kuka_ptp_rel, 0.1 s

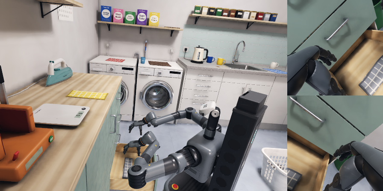R joints 83 44 -84 93 60 -40 45, 670 40 401, 11 8 -99, 79 60 13, 88, tips 17 -6 124, 28 99 124, 6 99 125, -17 99 121. L joints 37 82 -48 144 36 -92 101, 485 243 403, 7 4 -100, -87 -49 -8, 88, tips 17 6 124, 28 -99 125, 6 -99 125, -17 -99 121. Torso joints 62. Camera -252 971 1282, 63 -68 -36, -71 -70 9

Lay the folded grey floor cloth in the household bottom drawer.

END
